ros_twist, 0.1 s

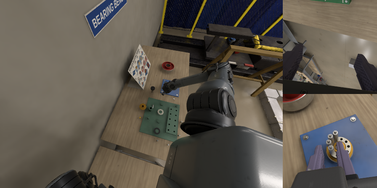R 150 -712 963, -7 -78 -62, -100 8 1, 25. L 200 188 1239, -53 37 -76, -15 -93 -35, 94. Base. Head -66 60. Camera 187 -61 1765, 20 -45 -87, -91 -41 0

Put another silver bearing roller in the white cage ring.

right_twist: {linear: {x: 0.027, y: 0.087, z: 0.053}, angular: {x: 0.77, y: 0.11, z: 0.05}}
right_gripper: {position: 0.025}
left_twist: {linear: {x: 0.000, y: 0.000, z: 0.000}, angular: {x: 0.00, y: 0.00, z: 0.00}}
left_gripper: {position: 0.094}
cmd_vel: {linear: {x: 0.000, y: 0.000}, angular: {z: 0.00}}
head: {pan: 0.00, tilt: 0.00}
